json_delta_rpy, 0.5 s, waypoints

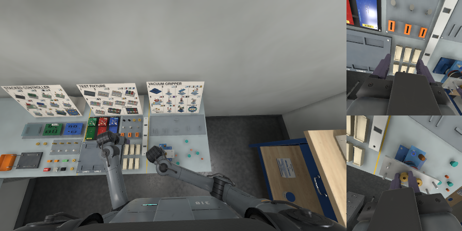R 212 96 144, 0 0 -100, 60 -80 0, 23. L 299 349 155, 0 0 -100, 0 -100 0, 71. Base. Camera 212 -2 981, 31 -1 -95, -3 -100 0

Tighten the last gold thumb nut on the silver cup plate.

{"right": {"position": {"x": -0.1, "y": 0.8, "z": -0.1}, "rotation": {"roll": 0.1, "pitch": -0.1, "yaw": -61.1}, "grip": 0.12}, "left": {"position": {"x": -0.1, "y": 0.3, "z": -0.1}}, "base": {"forward": 0.1, "left": -0.1, "turn_left": 0.0}}
